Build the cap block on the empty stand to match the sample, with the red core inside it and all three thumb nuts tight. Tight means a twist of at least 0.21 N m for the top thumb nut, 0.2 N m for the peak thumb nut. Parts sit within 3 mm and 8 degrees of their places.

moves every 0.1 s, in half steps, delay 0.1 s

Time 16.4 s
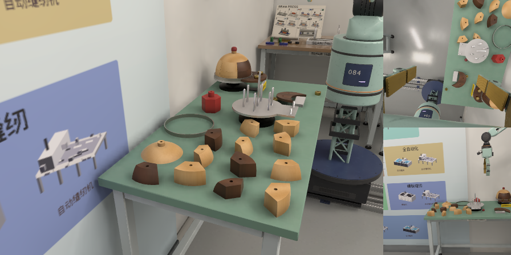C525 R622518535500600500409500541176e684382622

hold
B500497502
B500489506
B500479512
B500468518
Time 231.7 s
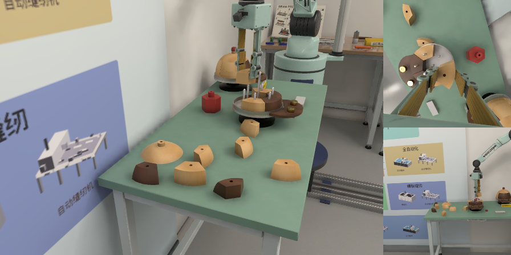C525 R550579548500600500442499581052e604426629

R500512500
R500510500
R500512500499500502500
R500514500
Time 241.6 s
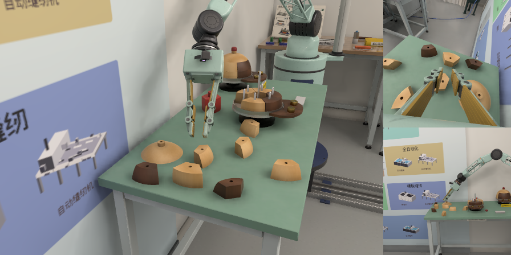C525 R502598462489576436401499516021e572474598

hold
R495502482500504500540
R490504460499508502540
R484508427497514500540
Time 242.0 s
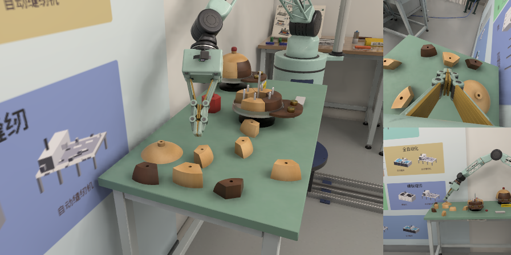C525 R501598461489576436401499516000e572475597

R475506404494520500540
R473514394495522503540
R476514400492522503540
R484512425490516505540
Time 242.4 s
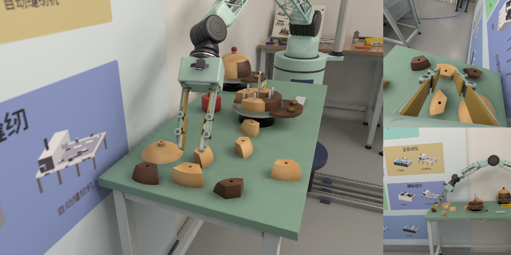C525 R496600443482576438404500528052e572492586

R491514455490510505540
R497506479
R501502493495502503500
hold
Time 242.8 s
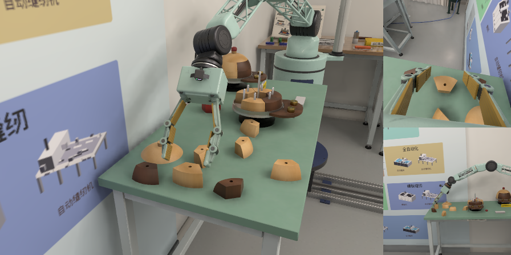C525 R493603432476574437407500536107e573503580

hold
R500514500
R500532500500498500500
R500556500
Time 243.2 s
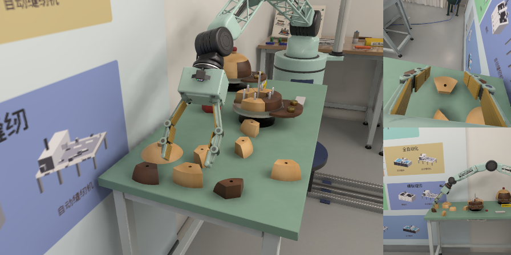C525 R493604432475573436407500536106e574503580

R500564500
R501552498
R500530500
R500508500
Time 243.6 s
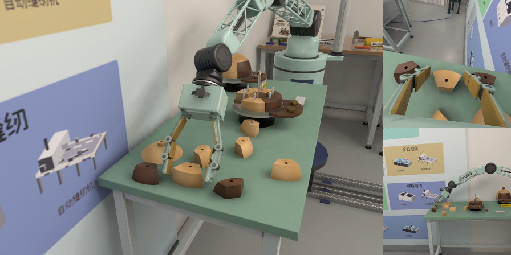C525 R493616432476573436406500535107e572509578

R500506500
R500504500500498500500
hold
hold
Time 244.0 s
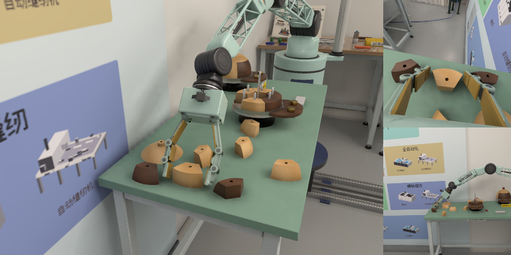C525 R493618432476573436406500535106e572510578

R500500500500500500460
R500500500500500500460
R500500500500500500460
R500500500500500500460
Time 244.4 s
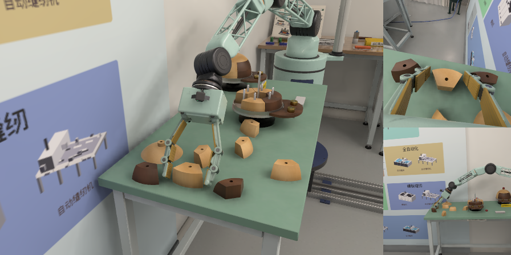C525 R493618432476573436406500535101e572510578

R500500500500500500460
R500500500500500500490
R500500500500500500490
R500500500500500500490
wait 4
R500496500
R500490500
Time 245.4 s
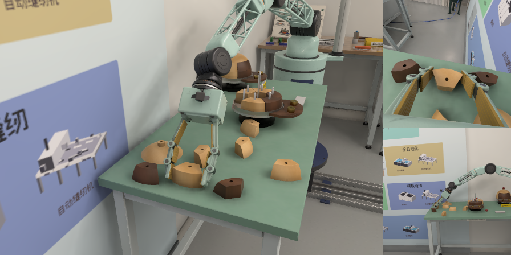C525 R493618432476573436406500535087e572510578

R502482501
R502478501
R500474500
R500476500
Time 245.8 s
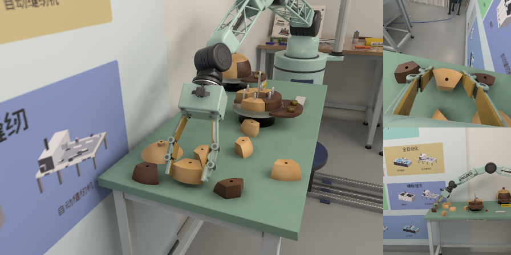C525 R493614432476573436406500535087e572508578

R500486500
hold
hold
hold
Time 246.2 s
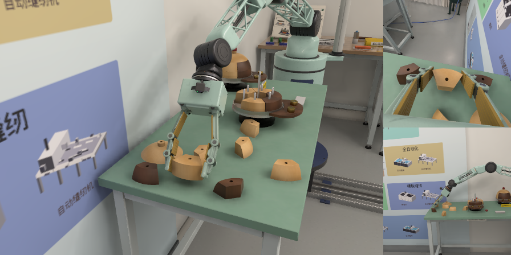C525 R493612432477573436406500535087e573507579

R502486504
R505472512500498500500
R511462539503492500500
R517466563504486498500
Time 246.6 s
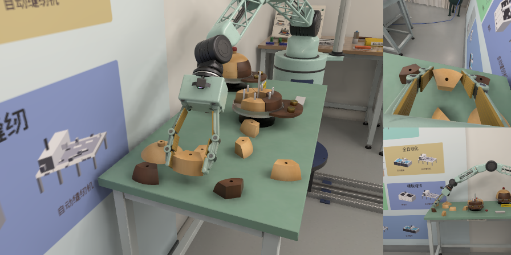C525 R494608434477573435406500534087e573503580

R522474581503480497500
R526486589504478495500
R528490596504476495500
R531490599504474495500
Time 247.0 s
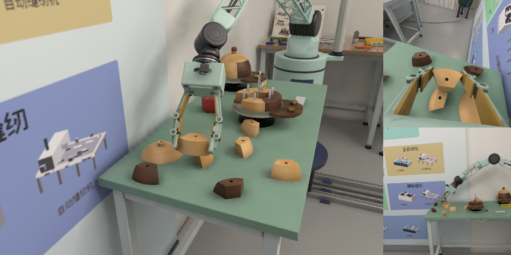C525 R499603452484572433402498521087e572485590

R529496600504474495500
R531508599504474495500
R527528590502476494500
R522550575501480496500
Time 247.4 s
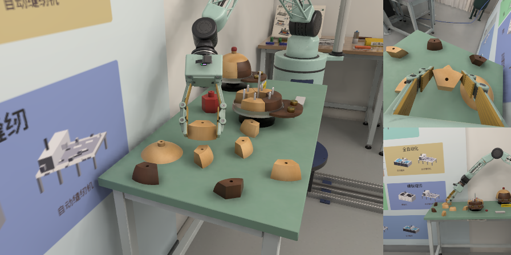C525 R505603473495573431400498505087e569471602

R516560549501484496500
R507550525
R504530511
R502510504503498500500
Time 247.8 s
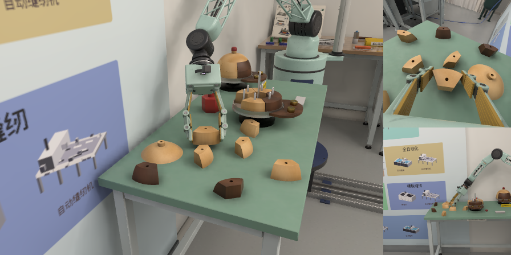C525 R508614483503572431400500496087e564472606

hold
hold
hold
R501506498
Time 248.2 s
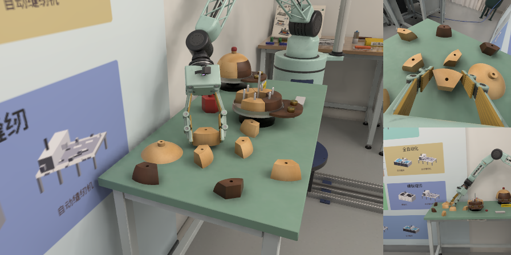C525 R508615483503573432400500495087e563473605

R501510498
R501512498
R500510500
R500508500
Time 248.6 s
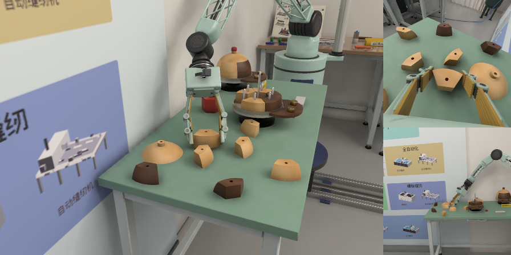C525 R508617483503573432400500495087e563474605

R499504502
hold
R500500500
hold
hold
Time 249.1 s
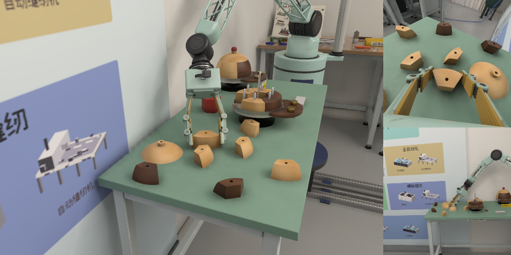C525 R508618483503573432400500495087e563475605

R500500500500500500510
R500500500500500500508
hold
hold
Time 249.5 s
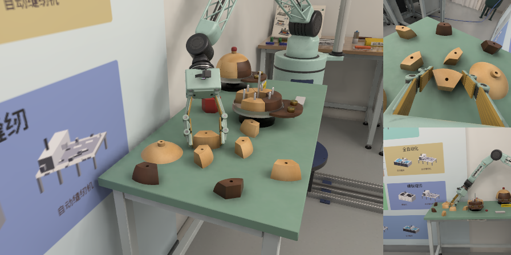C525 R508618483503573432400500495096e563475604

R500498500
R500488500500498503500
R500474500503494505500
R502460501508486512500
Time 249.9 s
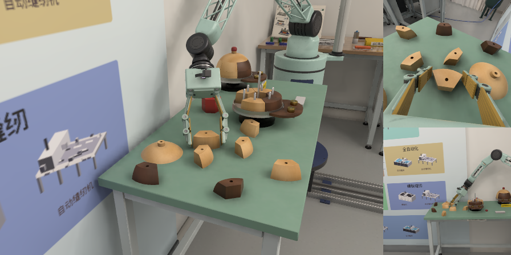C525 R508617483503573432400499495095e563474605

R502454501513478519500
R502452501517472523500
R499458502520468526500
R499468502522466527500
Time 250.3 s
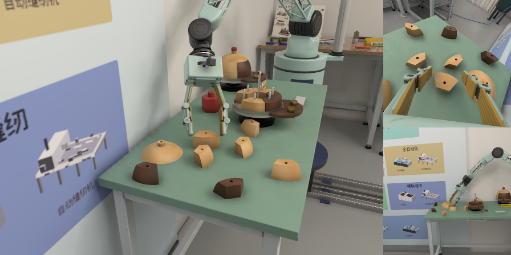C525 R508607483503579438403487479095e567468606

R499472502523464525476
R499480502523462523500
R499488502523460523500
R499496502521460521500
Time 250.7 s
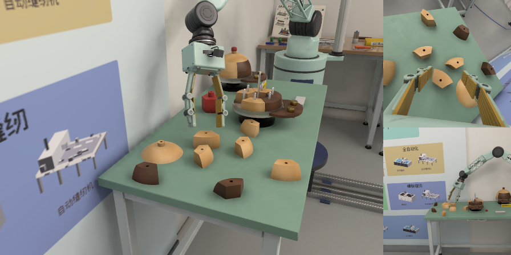C525 R508601483503588453417476450093e570468603

R500498503523460520500
R499500502522458517500
R500498503522456517500
R497500503522456514500
